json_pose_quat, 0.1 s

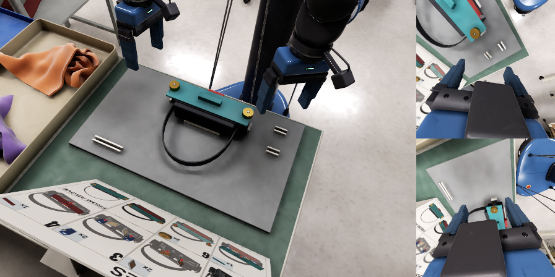R 480 -102 158, 14 4 -99, -99 -9 -14, 86. L 424 225 158, 18 0 -98, -75 65 -14, 90. Base. Camera 825 291 632, -44 -27 -86, -56 83 3
{"right": {"position": [0.480, -0.102, 0.158], "rotation": [0.063, -0.738, 0.671, -0.036], "gripper": 0.086}, "left": {"position": [0.424, 0.225, 0.158], "rotation": [0.084, -0.419, 0.903, -0.039], "gripper": 0.090}, "base": [0.000, 0.000, 0.000]}

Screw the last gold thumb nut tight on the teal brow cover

{"right": {"position": [0.480, -0.103, 0.159], "rotation": [0.063, -0.738, 0.671, -0.037], "gripper": 0.094}, "left": {"position": [0.424, 0.226, 0.159], "gripper": 0.094}}
